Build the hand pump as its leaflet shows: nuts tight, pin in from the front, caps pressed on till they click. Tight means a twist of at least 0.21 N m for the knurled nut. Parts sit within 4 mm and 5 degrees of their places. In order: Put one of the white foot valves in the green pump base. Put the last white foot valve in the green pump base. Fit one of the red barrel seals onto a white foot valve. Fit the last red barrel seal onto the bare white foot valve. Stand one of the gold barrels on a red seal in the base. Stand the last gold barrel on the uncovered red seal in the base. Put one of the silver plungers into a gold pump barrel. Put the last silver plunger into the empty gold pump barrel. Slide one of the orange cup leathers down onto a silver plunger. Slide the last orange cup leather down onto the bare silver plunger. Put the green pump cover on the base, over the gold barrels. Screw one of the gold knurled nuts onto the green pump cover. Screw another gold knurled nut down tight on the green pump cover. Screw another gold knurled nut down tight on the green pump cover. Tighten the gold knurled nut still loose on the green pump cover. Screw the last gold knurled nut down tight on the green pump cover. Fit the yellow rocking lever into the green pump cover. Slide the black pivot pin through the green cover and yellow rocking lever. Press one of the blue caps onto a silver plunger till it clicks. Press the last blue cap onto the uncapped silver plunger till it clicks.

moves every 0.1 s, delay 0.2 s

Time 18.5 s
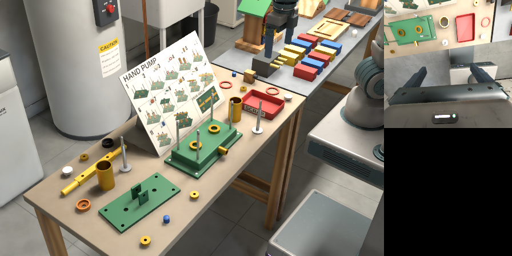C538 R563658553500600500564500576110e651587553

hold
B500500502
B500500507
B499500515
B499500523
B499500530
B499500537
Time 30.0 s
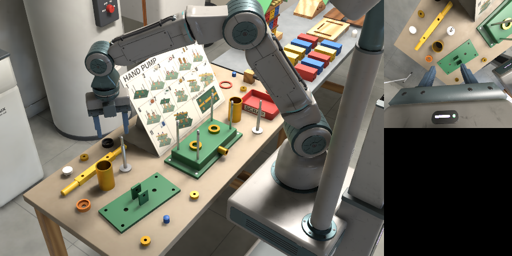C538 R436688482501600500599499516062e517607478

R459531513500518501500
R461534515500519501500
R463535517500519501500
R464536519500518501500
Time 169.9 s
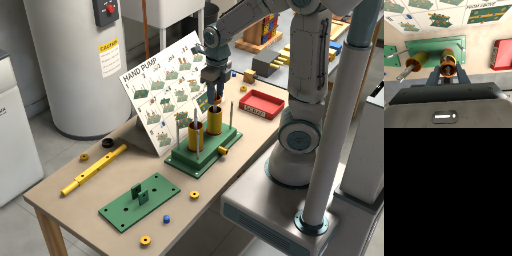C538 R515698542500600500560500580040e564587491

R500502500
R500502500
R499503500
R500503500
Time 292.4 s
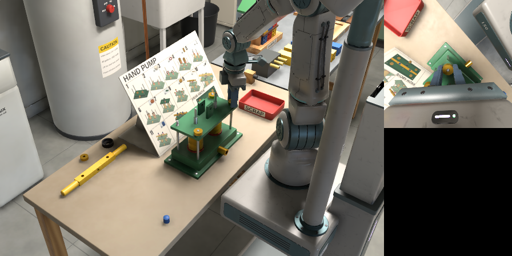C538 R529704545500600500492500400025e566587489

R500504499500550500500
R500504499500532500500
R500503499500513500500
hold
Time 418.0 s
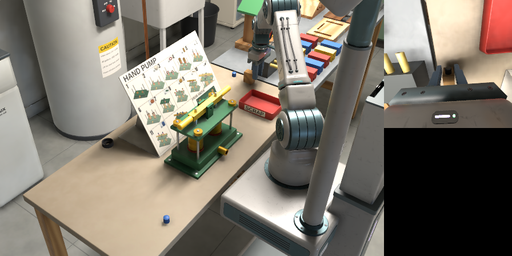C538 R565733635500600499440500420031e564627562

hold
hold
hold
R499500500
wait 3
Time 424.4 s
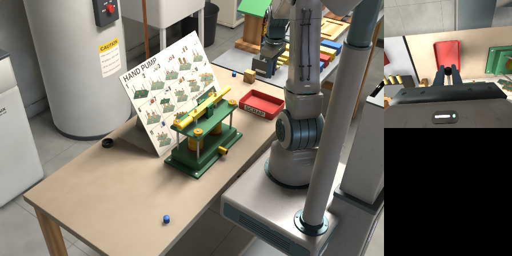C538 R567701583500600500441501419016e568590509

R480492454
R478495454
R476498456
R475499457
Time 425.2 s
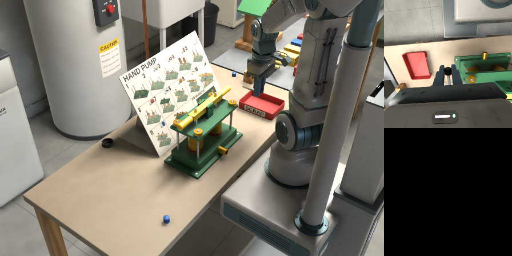C538 R549697546501600500441501419016e573587477

R470502461
R470502462
R471501466
R473501470
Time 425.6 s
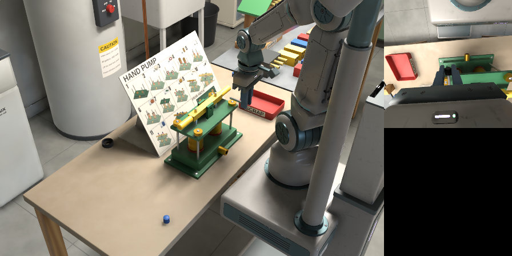C538 R536698529501600500441501419016e576589468

R479501478
R485501485
R492500493
R497500498
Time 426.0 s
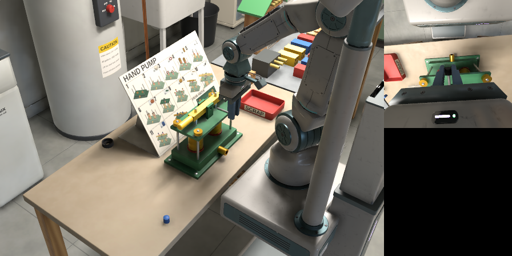C538 R526699518501600500441501419016e576589467

hold
hold
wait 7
R498501501
R495501503
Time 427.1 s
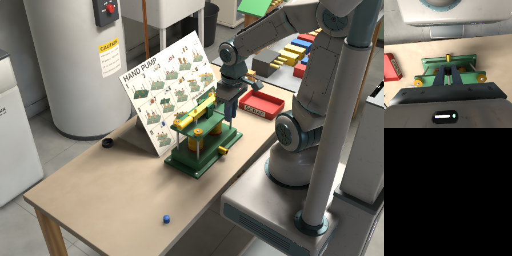C538 R525699517500600500441500419016e576589467

R495501504
R496500504
R497500503
R497500503
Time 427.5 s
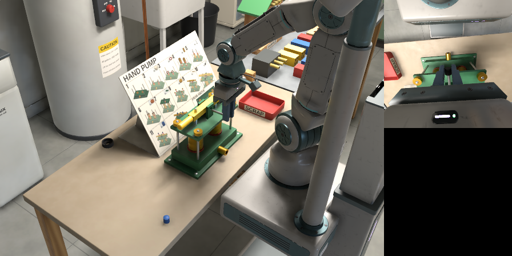C538 R523699519500600500441500419016e575588469

R496500502
R495500503
hold
hold
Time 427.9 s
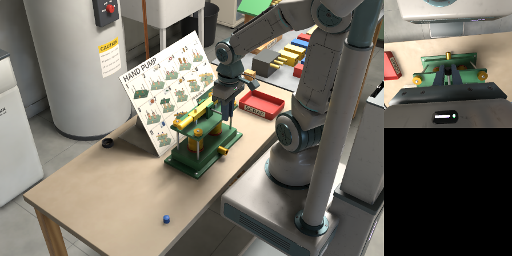C538 R523699519501600499441500420016e574588471

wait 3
R497500501
R499500500
R500499499
R500498499
hold
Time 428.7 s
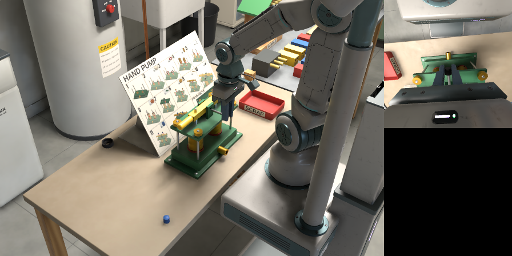C538 R523699519501600500441500420016e574588470

R500499501
R499500502
R498500502
R498500501
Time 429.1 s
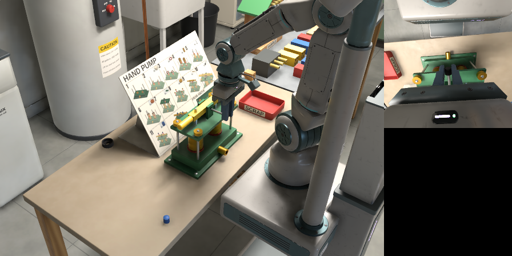C538 R523699519500600500441500419016e574588470

R498500501
hold
hold
hold
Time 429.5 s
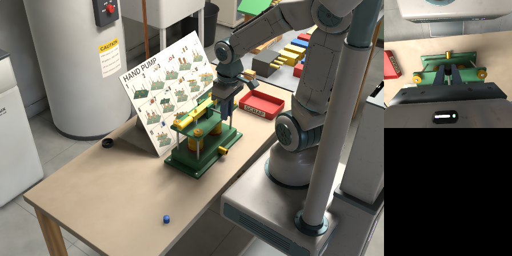C538 R522698519500600500441500419016e574588470

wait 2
R499500501
R498500502
R497501502
R497501502
hold
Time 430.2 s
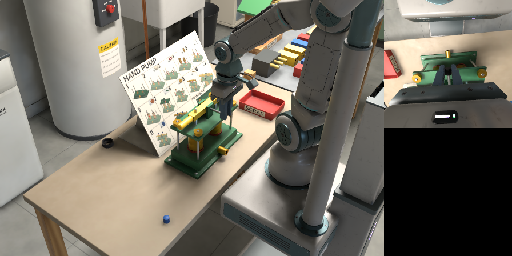C538 R521699520500600500441500419016e574588471

R498500502e495500500
R498500502
R497500502
hold
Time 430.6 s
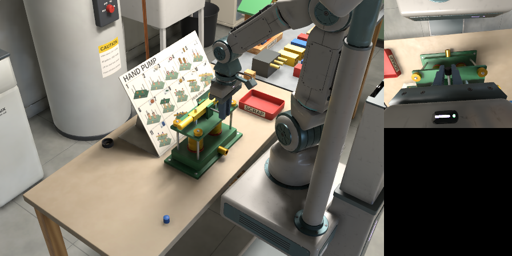C538 R521699520500600500441500419016e572588472

hold
hold
hold
R499501501
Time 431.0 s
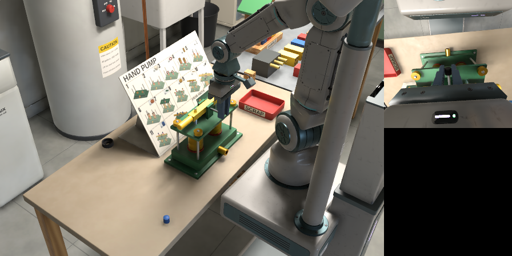C538 R520698521500600500441500419016e572588472

R497501502
R496501502
R496501503e494500503
R496501503
R496501503
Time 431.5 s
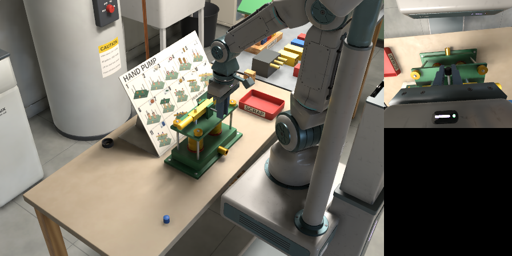C538 R519698521500600500441500420016e571588473

R497501502
hold
hold
hold
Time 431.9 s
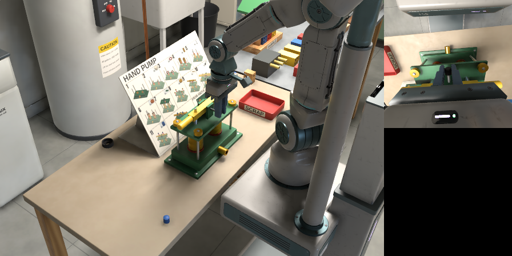C538 R518699522500600500441500419016e570588474

R498501502e495500501
R496501503
R495501504
R497501503
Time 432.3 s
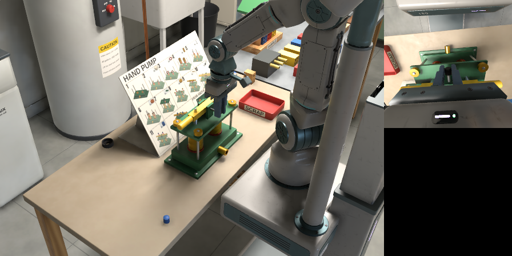C538 R517699523500600500441500419016e569588474

R498501502
Re496500501
R499501501
hold
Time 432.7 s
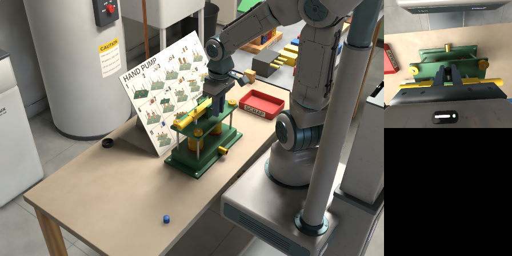C538 R516698524500600500441500419016e568588475

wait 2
R498501501
R497501502e496501503
R496501503
R496501503
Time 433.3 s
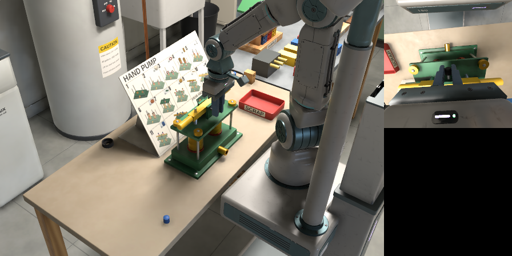C538 R515699524500600500441500419016e567588476

R496501503e495500504
R496501502
R497501502
R498501501
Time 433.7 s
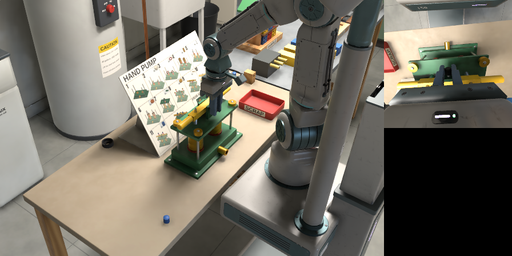C538 R514698525500600500441500419016e565588477

hold
R499501500
hold
hold
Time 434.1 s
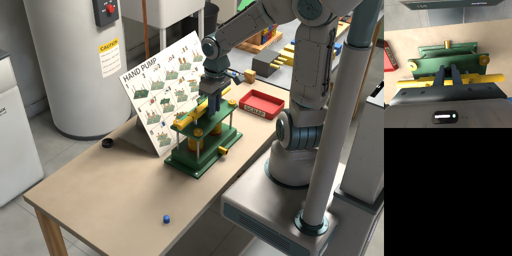C538 R513698526500600500441500419016e565588477

R499502501e497500500
R498502501
R497502502
hold
R497502502
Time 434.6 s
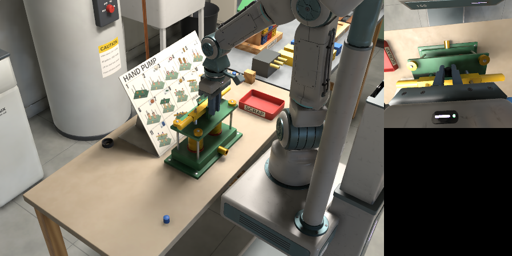C538 R513698526500600500441500419016e564588477

hold
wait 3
R498501502
R500501501
Re498501495
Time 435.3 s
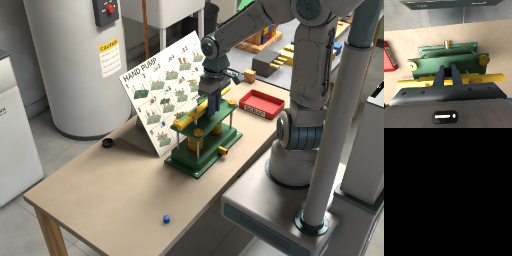C538 R513698526501600499441500419016e564588478

R501501500
R501501500
hold
hold
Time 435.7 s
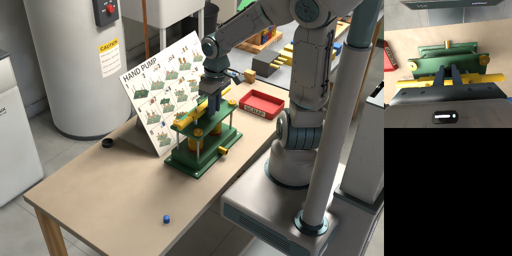C538 R513698526500600500441500419016e564588476

hold
hold
hold
R501501499
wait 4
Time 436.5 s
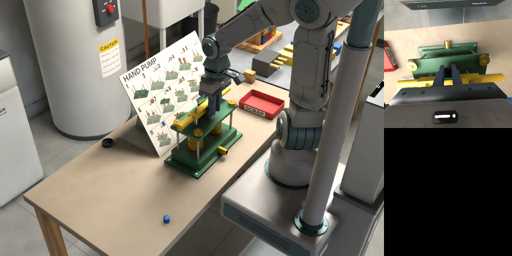C538 R513698526500600500441500419016e564588475

hold
R499501500
R498501501
R497501502
R497501503
R496501503
R495501504
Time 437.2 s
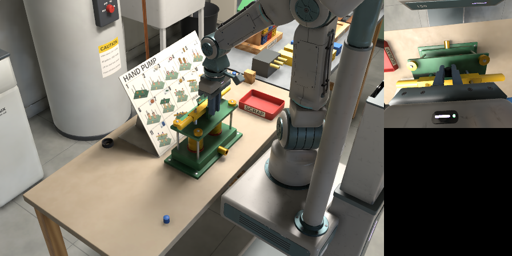C538 R513698526501600499441500419016e564588477

hold
hold
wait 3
R497502503
R498501502
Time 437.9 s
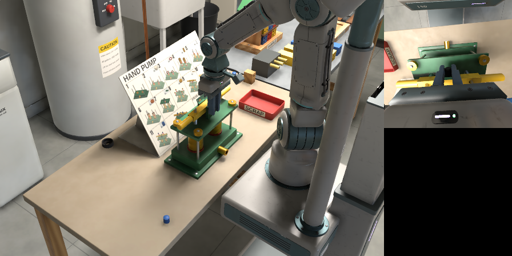C538 R513698526501600499441500419016e564588478

R499501502
R499501502501500500524
hold
hold
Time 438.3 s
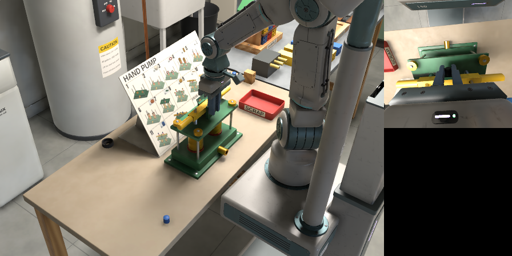C538 R513698526501600500441500420025e564588477

hold
R500500499
hold
hold
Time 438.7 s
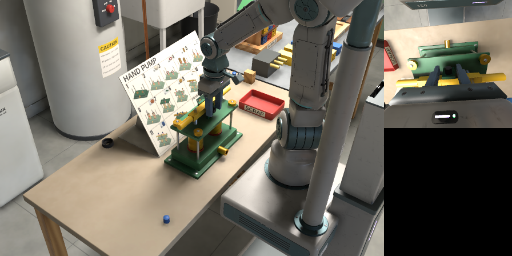C538 R513699526501600500441500420040e564588477

hold
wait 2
R505495493500497501500
R508490487500494501500
R505486482500488500500
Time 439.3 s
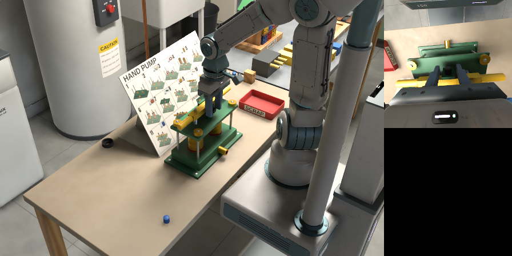C538 R514697524500600500443500418040e564588475

R498485482500483499500
R492487482500481500500e505504480
R490489480500481500500
R488493477499481500500
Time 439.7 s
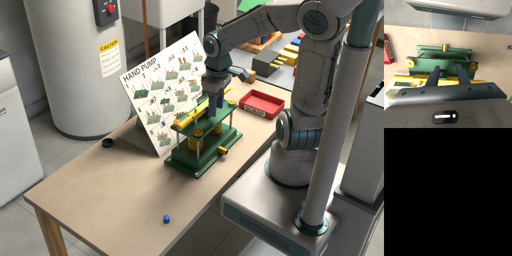C538 R513692518500600500460501408040e566590463

R487497475499481500500
R486501472500481500500
R484504469500481500500
R483508469500481500500
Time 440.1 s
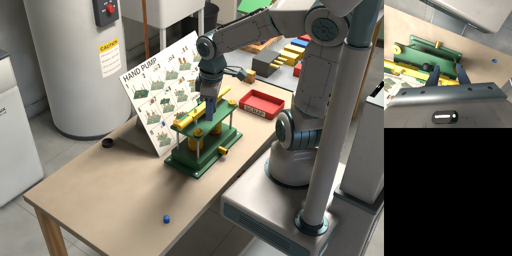C538 R508691507500600500487500401040e569590460

R483510469499481500500
R482510469499481500500
R482510469500481500500
R481510469500481500500
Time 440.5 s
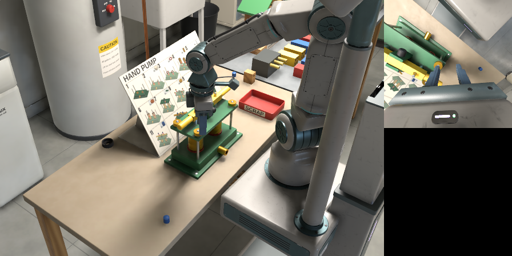C538 R500695493501600500518500402040e569589464

R481511468499481500500
R481512467499481500500
R481513468499481501500e471501570
R481514468499482501500
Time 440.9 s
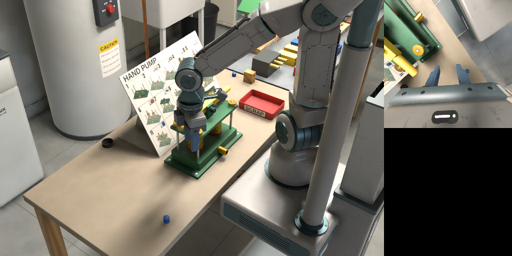C538 R492699479501600501544500410040e563588479

R482516468500484501500
R483519468500485500500e457513519
R484522469500485500500e459512500
R484525470500485500500e460512492
